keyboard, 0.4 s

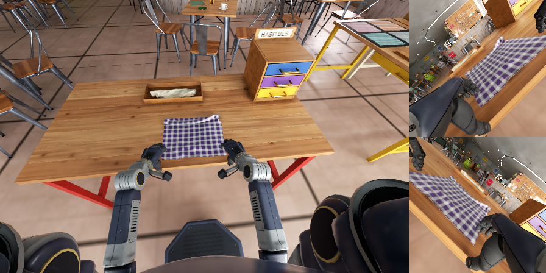R 101 633 346, -8 96 26, -30 -28 91, 65, tips 15 6 125, 21 87 126, 4 87 125, -13 87 122, -27 89 109. L -196 632 321, 3 97 24, -11 24 -96, 73, tips 15 -3 125, 21 -91 126, 4 -91 126, -13 -91 122, -27 -89 109. Base. Head -6 54. Camera 662, 0 81 58, 100 0 0

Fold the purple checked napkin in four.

R> f24 L> f25
